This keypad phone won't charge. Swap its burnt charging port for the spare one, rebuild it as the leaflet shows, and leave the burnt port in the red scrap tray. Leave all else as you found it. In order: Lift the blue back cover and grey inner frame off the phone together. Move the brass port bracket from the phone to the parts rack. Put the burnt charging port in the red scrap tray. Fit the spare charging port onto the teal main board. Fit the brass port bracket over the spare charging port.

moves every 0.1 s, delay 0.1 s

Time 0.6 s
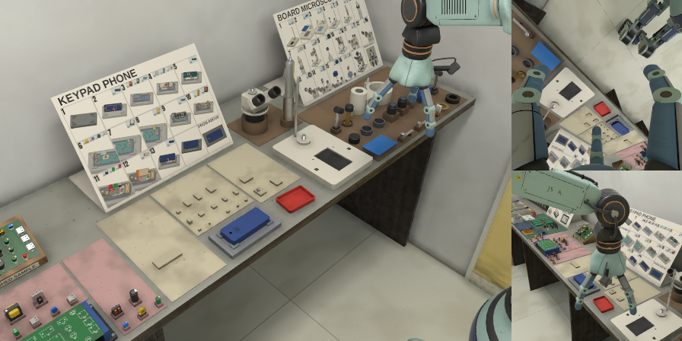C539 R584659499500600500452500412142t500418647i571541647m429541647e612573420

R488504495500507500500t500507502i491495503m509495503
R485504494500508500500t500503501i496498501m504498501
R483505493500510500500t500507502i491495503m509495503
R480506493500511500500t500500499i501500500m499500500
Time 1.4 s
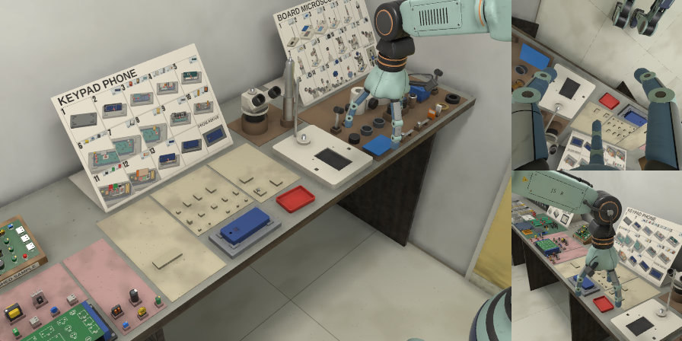C539 R569664493500600500429500430124t500428649i560534650m440534650e610574421

R472509489500516501500t500507500i496498500m504497500
R471509488500517501500t500495498i508505496m492504496
R470510488499517500500t500497498i507504497m493504497
R470509488500517500500i505503497m495503497
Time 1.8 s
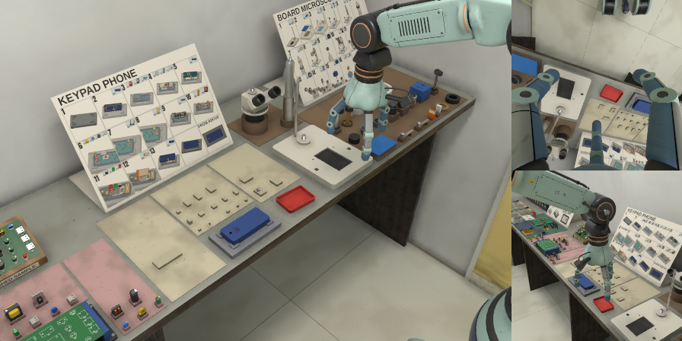C539 R557668488500600501414501449120t500431648i558534649m442534649e606575423

R469509488500518501500t500500499i502501499
R469509488500517501500t500504501i498498501m503499501
R469509488500517501500t500502500i499499500m501500500
R470509488500517501500t500504501i497498501m503498501
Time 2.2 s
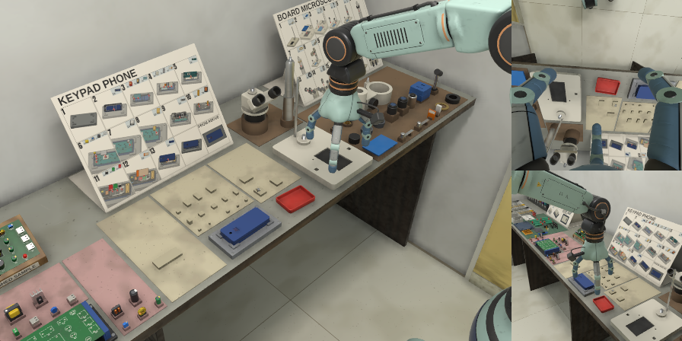C539 R544672483501600500404501473129t500428647i564537647m437536647e600578425

R471509488500517501500t500510501i487493502m513492502
R472509488500516501500t500500501i498499500m502499500
R473508489499515500500t500508501i487493502m512493502
R474507490499515500500t500496499i504503499m496502499
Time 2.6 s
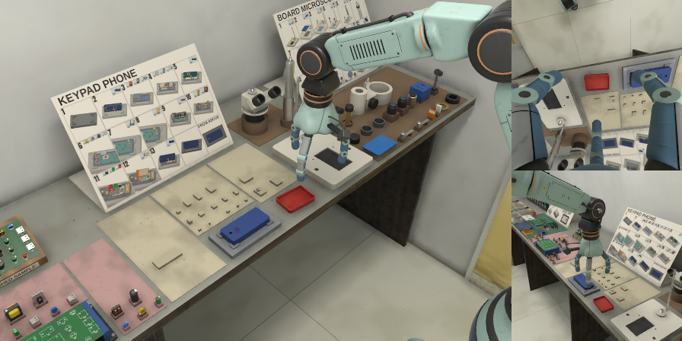C539 R531676478500600501400500499112t500436648i556532649m445532648e594581427

R476508491500514501500t500506500i491495500m510494500
R479507491500512501500t500496499i505503498m496503498
R480506492500511501500t500506500i493496500m507496500
R483506494500510500500t500497499i505503498m494504498
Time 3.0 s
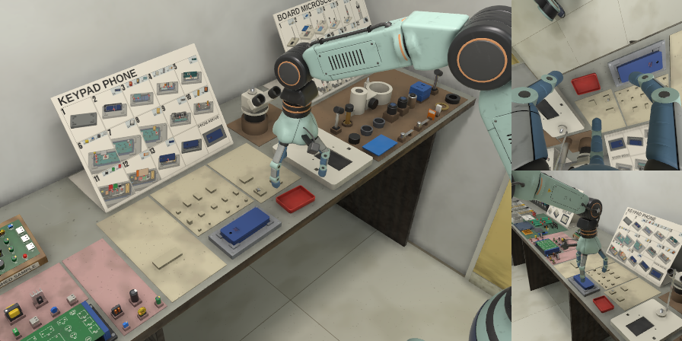C539 R520679474500600500402500520105t500437648i552530648m449529648e587585428

R485504494500509500500
R488503495500507501500m494503499
R490503496500505501500
R493503498500504500500
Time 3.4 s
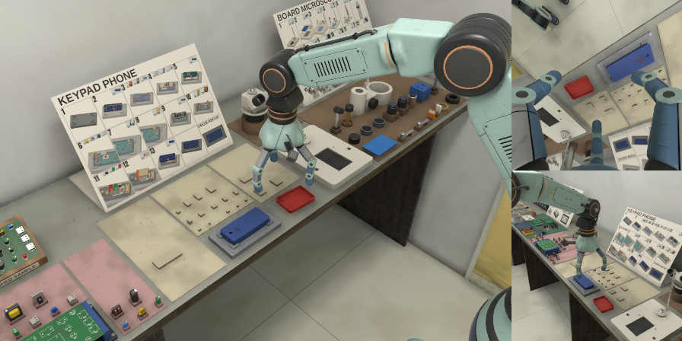C539 R513681471500600500406500533114t500434647i556533647m444533647e583588429

R496502499500503500500
R498500499
hold
R500500500
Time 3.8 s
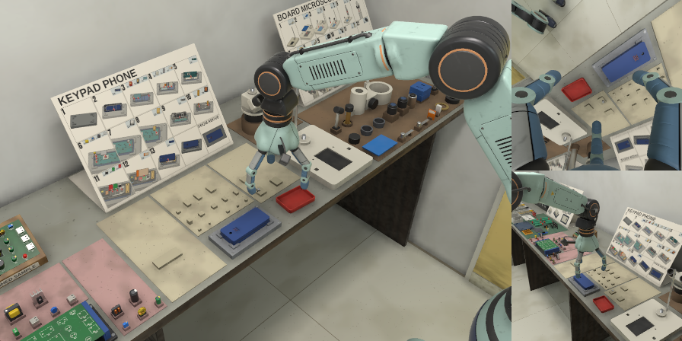C539 R511681470500600500407500538116t500434647i557533646m443533647e581589429

hold
Rt500501500i499499500m501500500
R498501499500501500500
R495503498500504500500t500503500
R489507495500508500500t500504500i496497501m503498501
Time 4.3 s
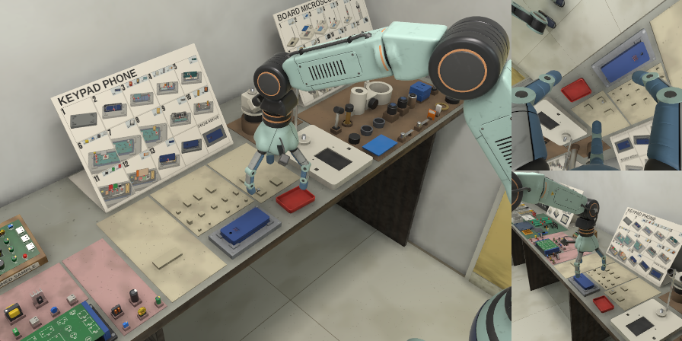C539 R510682470500600500408500539114t500435647i556533646m443533647e581589429

R483510492500511500500t500511500i486492501m513492501
R478512490500514500500t500503500i497498500m503498500
R476513489500517500500t500498500i499500500
R476513489500517500500t500506500i491495499m508495499
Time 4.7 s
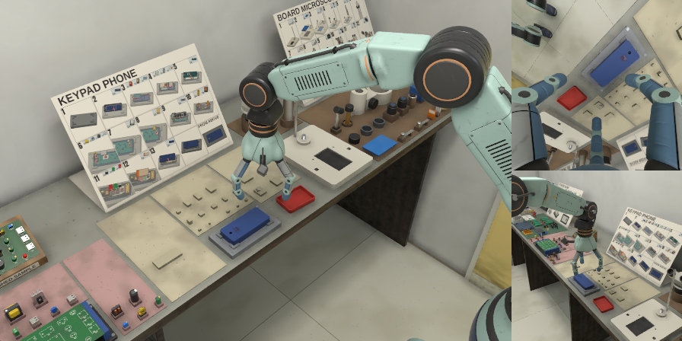C539 R502686467501600500417500555098t500442647i549528647m450529648e576593430

R478512490500515501500t500501500i500500499m501499500
R483509492500512501500t500503500i496497500m504498500
R488506495500508501500t500498500i505503500m496502500
R493503497500504501500
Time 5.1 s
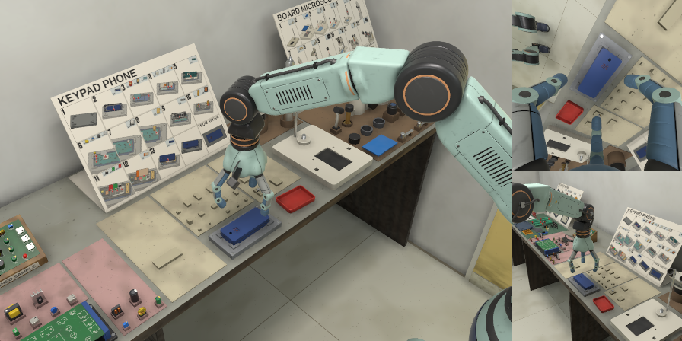C539 R494691463500600500430500572094t500443647i546526647m453527647e569600430

R498502499
R500500500500500500500
hold
Rt500502500i499500500
R500507501t500504500i497498500m503499500
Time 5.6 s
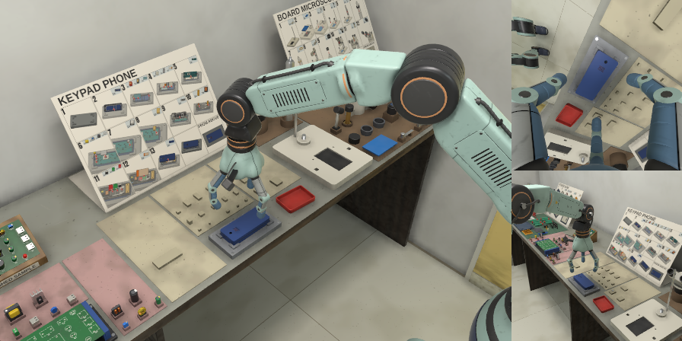C539 R493691462500600500432500573099t500443647i549529647m450528647e568601430

R499517503t500509500i489494500m510495500
R499523504t500503500i497498500m503498500
R498524504t500504500i493496500m506496500
R499518503t500498500i503502500m498501500
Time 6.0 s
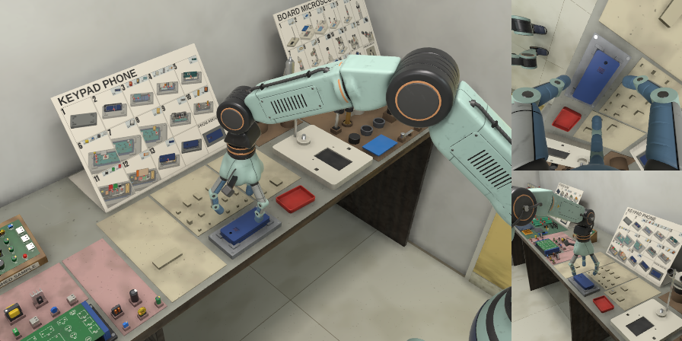C539 R492698463500600500432500573085t500449647i543525647m456526647e566603431

R499508501
hold
hold
hold
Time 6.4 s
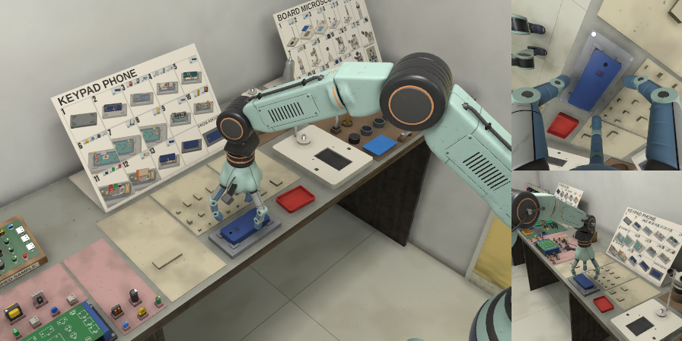C539 R492702464500600500432500573089t500447647i545526647m454526647e565605432

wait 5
R500503500
R500507500i499499500
R500511500t500504499i495497499m505497499
R500513500t500500499i500499500m500500499
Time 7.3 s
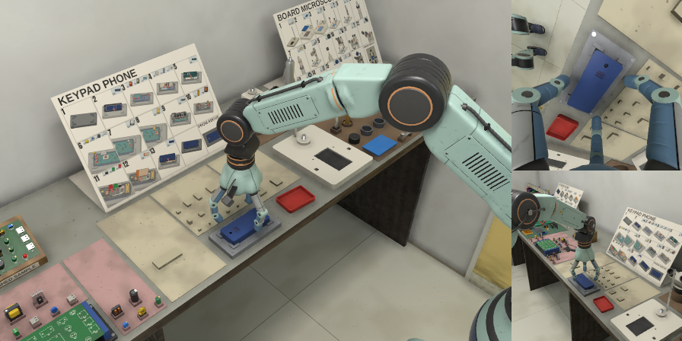C539 R492704464500600500432500573089t500447647i545526647m454526647e565606432

R500512500t500505500i495497500m506497500
R500509500t500499500i502501500m499501500
Rm499501500
R500501500
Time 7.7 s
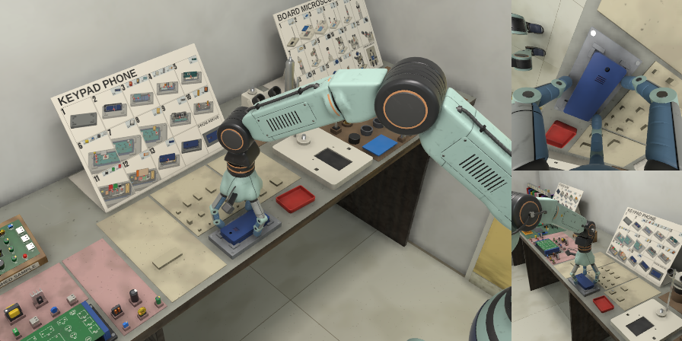C539 R492709464500600500432500573083t500450647i543524646m458525647e563608432

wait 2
Rt500505500i495498500m504497500
hold
Rt500505500i495497500m504497500
Rt500505500i496497500m504498500
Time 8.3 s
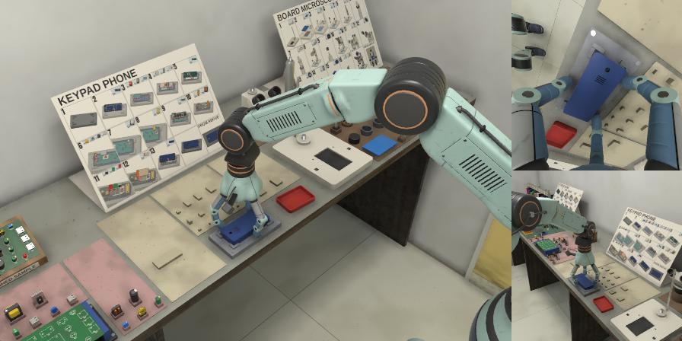C539 R492709464500600500432500573080t500452646i542524646m458524646e563608432

Rt500505500i496497500m504498500
Rt500505500i496497500m504498500
Rt500505500i496497500m504498500
R500500500t500500501i496497500m500499500
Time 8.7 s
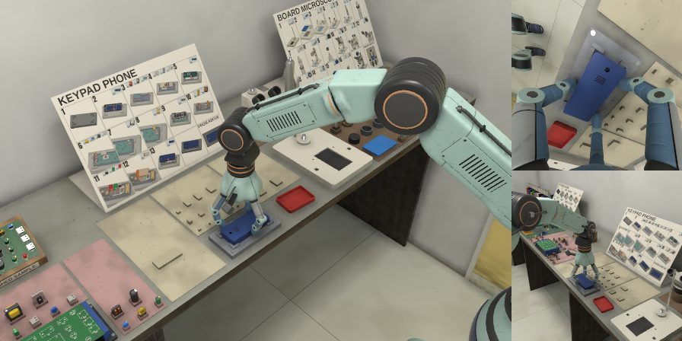C539 R492709464500600500432500573070t500458647i538522646m462522647e563608432

Rt500499500i496497500m499500500
Ri496497500m499500500
Rt500505499i496497499m505497499
Rt500512498i489493497m513492497
Rt500518496i481488494m521488494
Rt500519495i481487493m519488494
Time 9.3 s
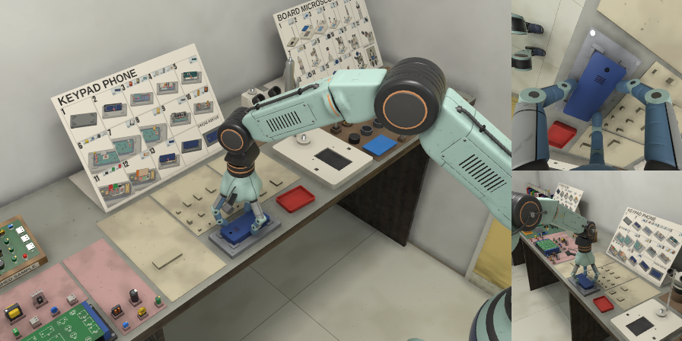C539 R492709464500600500432500573062t500459647i531521646m468521646e563608432

Rt500521495i483486494m517487494
Ri489488496
R500501500i491488496m509488496
R500500500
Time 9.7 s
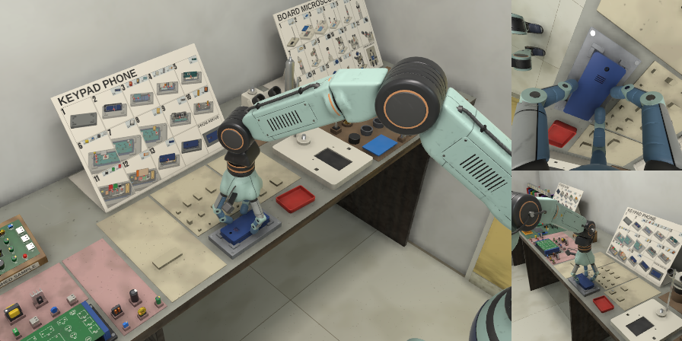C539 R492708464500600500432500573049t500460647i522519644m478519644e563608432

hold
R500500500
R500499501i493487495m507487496
R500499501
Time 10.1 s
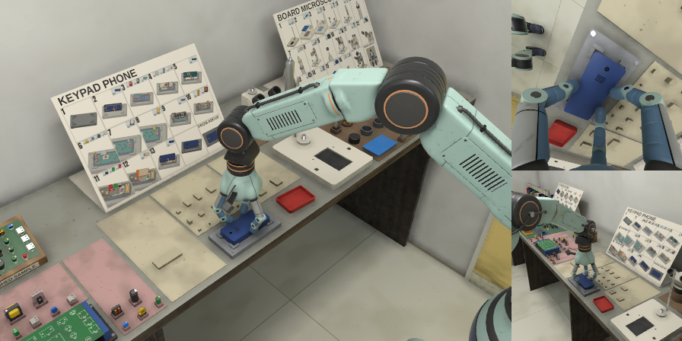C539 R492708464500600500432500573047t500462647i520519644m480519644e563608432

R500498500t500513497i499490499m500490499
R500498500t500508498i505493500m494494500
R500499500t500509498i500494500m499495500
R501498499t500510498i499493500m501494500
